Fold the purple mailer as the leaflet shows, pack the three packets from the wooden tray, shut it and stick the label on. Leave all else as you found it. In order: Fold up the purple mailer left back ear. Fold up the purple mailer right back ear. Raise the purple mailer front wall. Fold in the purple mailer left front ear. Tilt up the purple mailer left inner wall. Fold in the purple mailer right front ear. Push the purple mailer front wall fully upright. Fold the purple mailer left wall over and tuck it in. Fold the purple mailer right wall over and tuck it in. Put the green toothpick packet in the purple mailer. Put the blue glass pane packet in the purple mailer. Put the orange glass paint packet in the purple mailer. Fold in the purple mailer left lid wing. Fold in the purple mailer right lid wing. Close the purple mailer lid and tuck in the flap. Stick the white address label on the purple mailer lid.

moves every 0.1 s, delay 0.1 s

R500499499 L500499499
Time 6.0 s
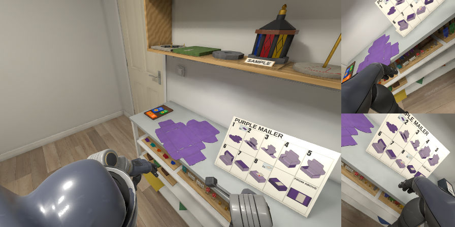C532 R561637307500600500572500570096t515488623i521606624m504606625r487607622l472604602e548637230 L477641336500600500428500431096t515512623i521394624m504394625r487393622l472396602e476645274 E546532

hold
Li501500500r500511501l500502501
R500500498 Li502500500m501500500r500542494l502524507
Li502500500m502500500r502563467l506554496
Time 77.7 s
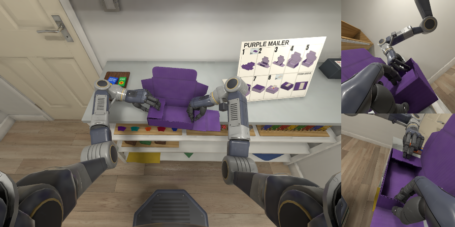C556 R531649342486596478407495537000t514538624i521549625m505552625r490543556l478541551e559628276 L482643352559580499421559515049t515485624i524420625m506421625r490459566l479461560e446622286 E500555

Lt500492499i500503500m500503499r500500498l501499498
R499505498501500500500 Lr500500497l501500497
R499505497504500499500 L501502499500500501500m500504499l501500497
R500504497503500499500 L503501498500500507500m500504500r500500497
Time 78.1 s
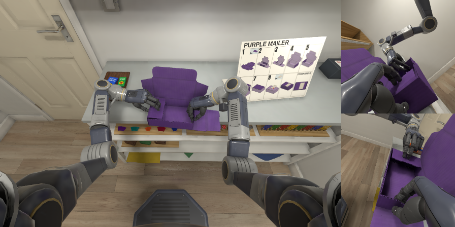C556 R531649342486597479407494537000t514538624i521549625m505552625r490543556l478541551e559628275 L482643351559581499420559514047t515483624i524421625m506421625r490459564l479461558e446622286 E500555

L505501498501499514500r500500497l500500498
L506502497502499518500t501495500m500502500l500500498
L506502497502499518500t501497500i500499500m500500501r500499498l500499498
L505503497503498517500t501498500m500499500l500499499
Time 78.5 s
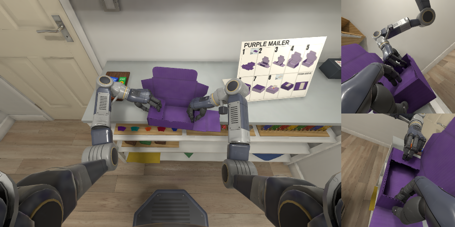C556 R531649341487598483407494537000t513538624i521549625m505552625r490543556l478541551e559629273 L483644351545590501411544515043t514482624i524423625m506424625r490460561l479461555e446623285 E500555

L505504497503498518500t501498500i500498500r500499500l500499501
L505505498502499518500t502499500m500499500r500500502
L504506498503499517500t502499500l500500502
L504507498503498517500t502499500r500501503l500501502
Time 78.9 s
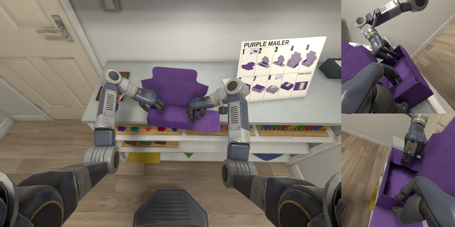C556 R531649341487598483407494537000t514538624i521549625m505552625r490543556l478541551e559629273 L484645351520598505403519515046t514483624i524421625m506423625r490459560l479460555e448623284 E500555

Rt504527488i498486494m500485491 L504507498503498517500t501499500
L502504499502499510500t501497500m500501500
Rt504527487i497488494 L501501500501499503500t500495500i500501500m500502500r500500499l501500500
Rt503528487i494491495 L500500500t500494499i500502500r500499498l501499498
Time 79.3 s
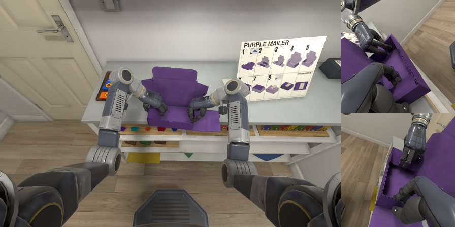C556 R531649341487598483407494537000t514538624i526548625m505552625r490543556l478541551e559629273 L484648351498600509401497513047t515484624i524421625m506422625r490460563l478461557e449624284 E500555

hold
Ri497487494 Lt500496499i500501500r500499498
Lt500495500i500501500
Ri499485494 L499500499500501499500t501487499i499505500m500505499
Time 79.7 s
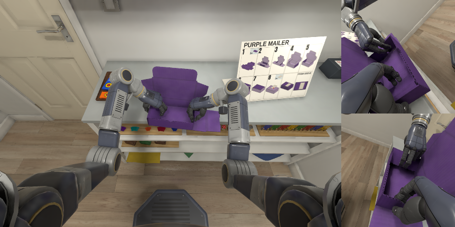C556 R531649341487598483407494536000t513538624i520550625m505552625r490543556l478541551e559629273 L484648351498600509401497512046t515483624i524422625m506423625r490459561l479460555e449624284 E500555

Ri501484492 L497500499t501486498
L496499500499500498500t501484497i499507499m500507498
R499503499i498487494 L496499500499500497500t501484497i500508499m500508498
Ri496490495 L496499500t501484497i500508499m500509498
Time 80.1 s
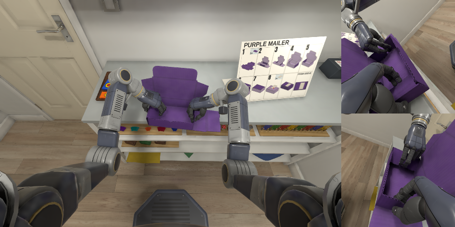C556 R531649341487598483407494537000t514538624i524548625m505552625r490543556l478541551e559629273 L483648351500600509401499513041t515480624i523424625m506424625r490458561l479460555e448624284 E500555

L496498499500500498500t501484497i500509499m499510497l500500499
L497498499500501497500t501485497i499509499m499508499r499500499
L497499499500501497500t501485497i499508499m500507499
Ri497488494 L497499500500500498500t501484496i499508498m500507499
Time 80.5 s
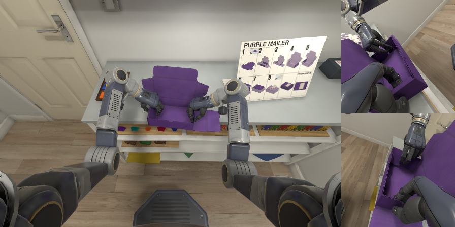C556 R531649341487598483407494536000t513538624i523549625m505552625r490543556l478541551e559629273 L482648351504600508401502514025t515471623i523431625m506432623r490459560l479460554e447624284 E500555

L497500500500500498500t501483495i500508498m500508498r500499499
L497500500500500498500t502483495i500508498m500508498l500499499
Rt505528487i495491496 L498499500499500498500t502484495i500508499m500508498r500499499
L499499500t501484495i499507499m500508498r500500499
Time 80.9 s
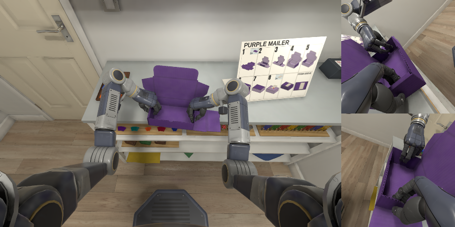C556 R531649341487598483407494537000t514538624i526548624m505552625r490543556l478541551e559629273 L480648351507599508401506514010t515463622i523438623m506439623r490458559l478459554e447624284 E500555

L500499499500500499500t501483494i499508498m499508498r500500499
Ri495489495m500484490 L500500499t501481492i499508497m499508497l500500499
Lt502480491i499509497m499510496r500500499
Lt502479491i499510497
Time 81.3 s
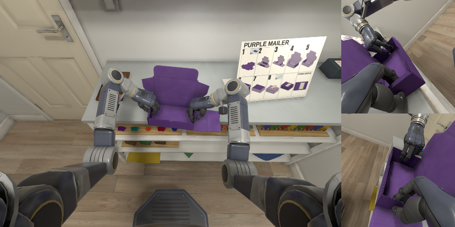C556 R531649341487598483407494536000t514538624i525549625m505552625r490543556l478541551e559629273 L479648351508599507401507514004t515461622i523442623m506442623r490458558l478459553e446623284 E500555

Lt502478490m500511495r500499499
Lt503476490i498511496m500512495r500499499l501500499
R499503498501499500500t505527488 L501501499i498511496
R499503498504500499500 L501503498
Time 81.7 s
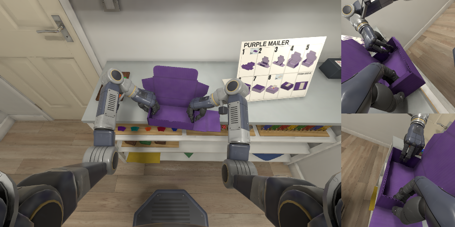C556 R531649341487598483407494536000t514538624i524549625m505552625r490543556l478541551e559629273 L479648351508599507401507514003t515461623i523442624m506442624r490457557l478459552e446623284 E500555

R500503498505500499500t505526489m499485491 L501504498t502477490r500500499
R500502498504500499500 L501505498498500501500i499510496m500511495
R499503498502500500500 L501506498t502478490m500510495
R499503499 L501508498
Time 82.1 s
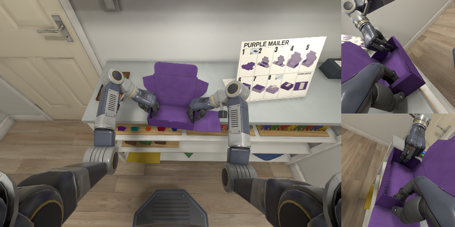C556 R531649341488599490407492536000t514538624i524549625m508552625r490543556l478541551e559630271 L480648351508599507401507514003t515461623i523443624m506443624r490457556l479459551e447623284 E500555

L501508498
hold
Rt505525489
hold
Lt502480492i498508497m499509497l500499500
L501509498499501500500t501483494i498506498m499507498
L501510498499501499500t501486495i499505498m499506498
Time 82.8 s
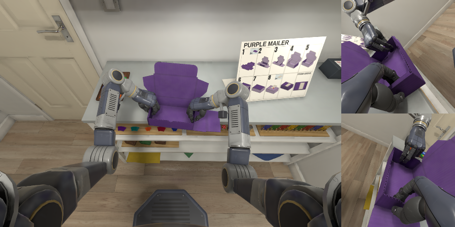C556 R531649342488599490407492536000t515538624i524549625m508552625r490543556l478541551e559630271 L480649352508599507401507514003t515461623i523443624m507443623r490457556l478459551e447623285 E500555

L500511498t502486495i499504499m499505498
Rt506525489m496484490 L500512498t502487495
L501512498498500500500t502488496i499503499m500504498
L501513498
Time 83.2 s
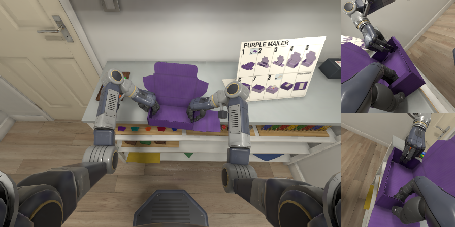C556 R531649342488599491407492536000t515538624i524549625m508552625r490543556l478541551e559630271 L479649352509599507401508515004t515462623i523442624m506442624r490457556l478458551e446623285 E500555

Lt501489497i500503499m500504499
hold
hold
hold
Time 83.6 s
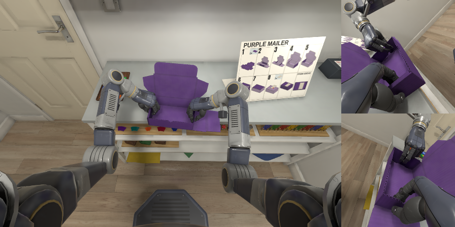C556 R531649342488599491407492536000t515538624i524549625m508552625r490543556l478541551e559630271 L480649352510599507402509515005t515463623i523443624m506443624r490457556l478458551e446623285 E500555

hold
Lt501490497i500502500m500503499
L501513498498500500500t500496499i500501500m500501500
Lt500501500i500499500m500499500
